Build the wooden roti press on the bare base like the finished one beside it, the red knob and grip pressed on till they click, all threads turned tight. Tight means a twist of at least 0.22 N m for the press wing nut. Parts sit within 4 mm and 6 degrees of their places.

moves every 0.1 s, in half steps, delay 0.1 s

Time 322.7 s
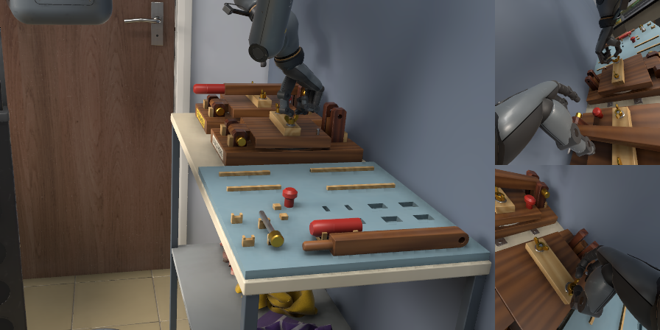C520 R530586567486599496590515541004t515530608i525558605m506544575r487540566e513467496 L524566645515598486428520567056t517503624i528405625m506456575r487459566e418504652

R484528488497622507500t504499500i501516510e502558536
R485528492497622507500t501499500i501515510e496548549
R483528493499620506500i501516510e492548552 L503504504
R485530492497594507500t499500500i501515510
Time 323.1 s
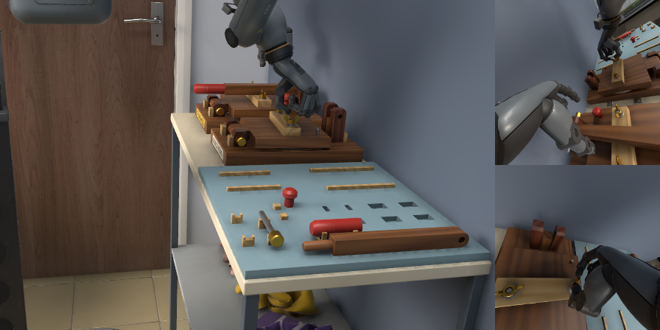C520 R529585568486599510588517456006t519530607i525561606m506544575r487540566e514478499 L524566646515598486428520566056t517503624i528405625m506456575r487459566e418504652

R487530492497548507500 L506502499
L506502499
hold
hold
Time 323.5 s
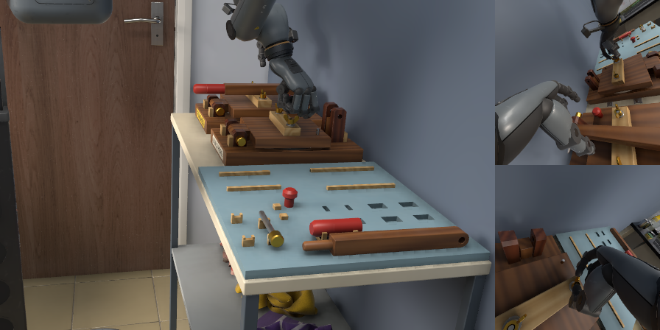C520 R529585568490599514570517431007t518530607i525563607m506544575r487540566e514482504 L524566645515598486428520566056t517503624i528405625m506456575r487459566e418504652

hold
R491526493497452507500i501513509
R493518495495402505500e507478466
R495510497495382505500i501512509e506468461
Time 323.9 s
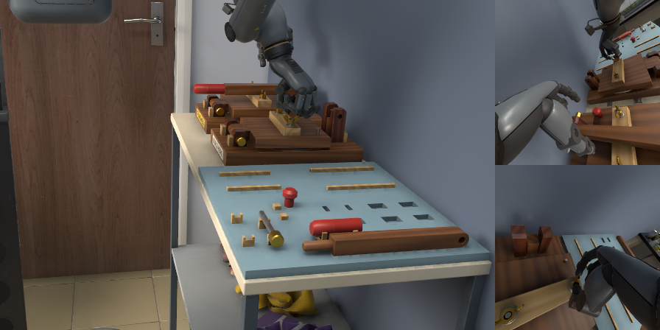C520 R529585567487599510585516450007t518530607i525563607m506544575r487540566e514481502 L524566646515598486428520566056t517503624i528405625m506456575r487459566e418504652

R499504496495382505500e506470448
R502502498494382503500e504474449
R504490499498380500500i500494497
R500492498498380500500i499490494
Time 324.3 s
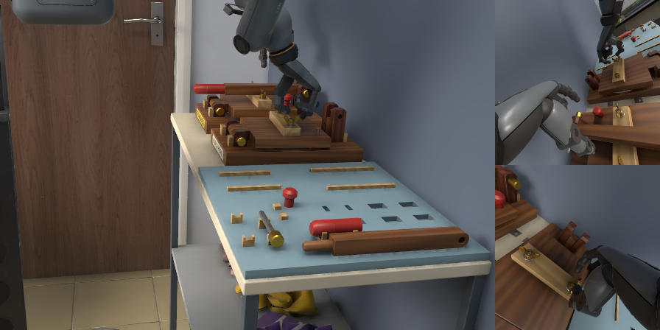C520 R529584567484598494592517534013t518530607i526574616m506544575r487540566e515474493 L525567646515598486428520566056t517503624i528405625m506456575r487459566e418504652

R498496498498382500500i499490494
R498500500498382500500
R501502504498386500500
R503498506500408500500
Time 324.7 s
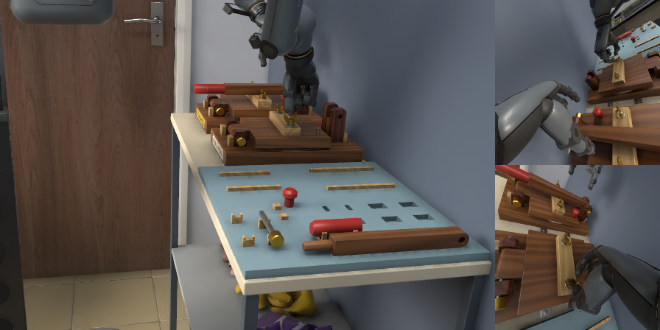C520 R528584567495598483532518593007t518530607i525563609m506544575r487540566e514468490 L524566645515598486428520566056t517503624i528405625m506456575r487459566e418504652

R503494508502430500500e484480553
R498498502500442500500e499510518
R495502495496444501500e504520512
R496502499498424500500e505530517
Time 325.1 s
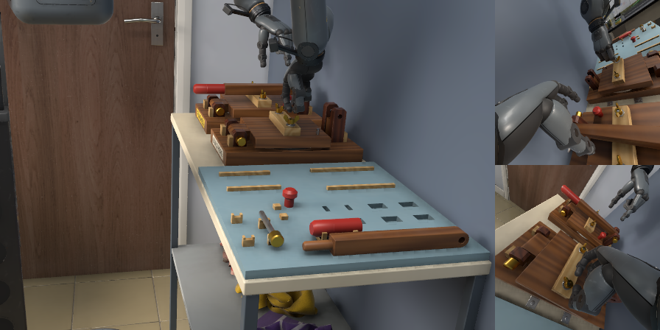C520 R529584568505598483480517596007t518530607i525563609m506544575r487540566e511463501 L524566646515598486428520566056t517503624i528405625m506456575r487459566e418504652

R495502505498398500500e510552511
R492510503496386501500e515580504
R496522499496390501500e508586515
R501524496498464500500e507554503
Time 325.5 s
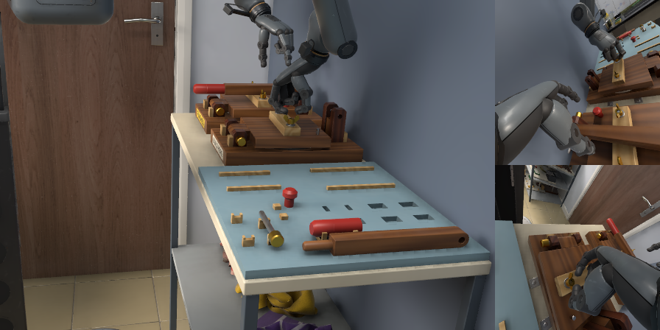C520 R528585568515598490419518556007t518530607i525563609m506544575r487540566e513473503 L524567646515598486428520566056t517503624i528405625m506456575r487459566e418504652

R504522497500556502500t499500500e507508470
R503522495503606504500e509486454
R501520494503620504500e505472457
R501518494503622504500t501499504e501468467
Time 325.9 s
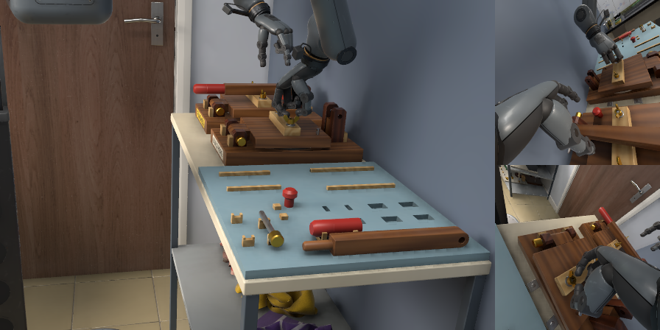C520 R529587568511598485446518582005t516532603i525563609m506544575r487540566e514476499 L524566645515598486428520566056t517503624i528405625m506456575r487459566e418504652

R497516492505622503500t502498505e496464486
R495516493505622503500t503497506
R493514493503622504500t503497506
R491514493505622503500t504496507e489482532
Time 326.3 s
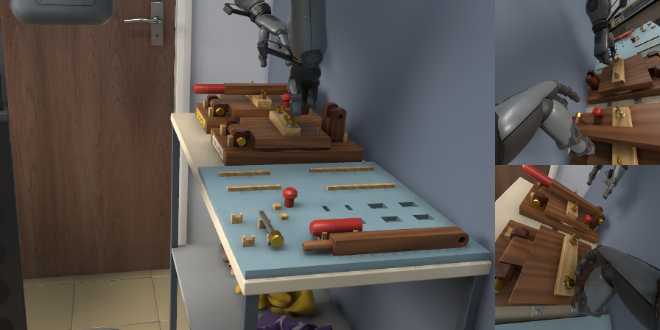C520 R530587568495599484531517594004t515533603i525563609m506544575r487540566e513466497 L524566645515598486428520566056t517503624i528405625m506456575r487459566e418504652

R491516491504622501500e503514506
R494514491502624500500e520556471
R492512487498624502500t501499502e523586468
R490512487499622504500
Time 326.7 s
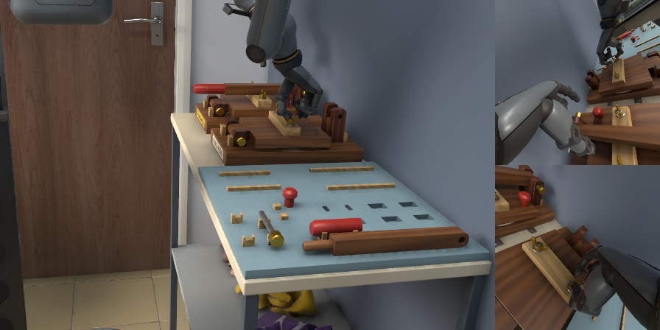C520 R529587568484599495592516535007t517530608i525563609m506544575r487540566e513468498 L524566645515598486428520566056t517503624i528405625m506456575r487459566e418504652

R489512494500622502500
R488512500500622500500e494540548
R488510500498614502500t501498502e490536552
R492506499496542503500
